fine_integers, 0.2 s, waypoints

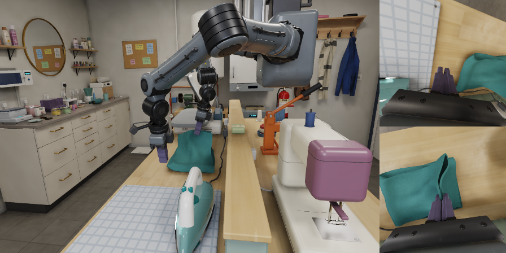R 379 -39 123, 26 -6 -96, -1 -100 6, 6. L 455 323 123, 1 -26 -97, 0 -97 26, 4. Base. Camera 210 1111 452, 17 -95 -25, -99 -17 -3
37867,-3947,12318,30525,22,4089,615,45463,32271,12316,28764,12,91,436,0,0,0

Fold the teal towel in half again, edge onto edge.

37942,-4964,10640,30653,-73,2853,538,45486,32265,12313,28765,15,91,718,-1,20,0
